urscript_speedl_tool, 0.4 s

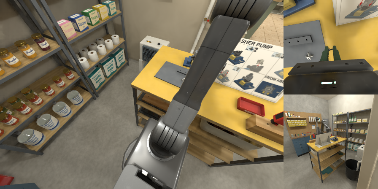R 440 534 536, 0 100 0, 81 0 -59, 14. Base. Head 29 54. Camera 1518, 0 81 58, 100 0 0

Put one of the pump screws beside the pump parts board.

speedl(in_tool([-0.124, 0.057, 0.104, 0.00, 0.00, -0.49]), a=5)
rq_move(230)
set_base([0.000, 0.000, 0.000])
set_head([0.00, 0.00])
